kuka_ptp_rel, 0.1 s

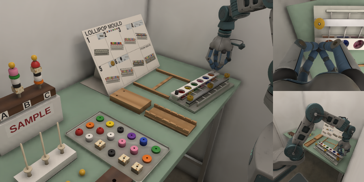R joints 52 -15 27 97 0 56 -75, 490 -375 925, 0 0 -100, 79 61 0, 10, tips 0 -13 157, 14 0 157, 0 16 157, -15 0 157. Torso joints 586. Base. Camera 143 758 1434, 51 -68 -52, -79 -62 4

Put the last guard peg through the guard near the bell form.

PTP_REL {A1 0.00, A2 0.01, A3 0.21, A4 0.08, A5 -0.01, A6 -0.29, A7 -0.01}
GRIP(0.0)
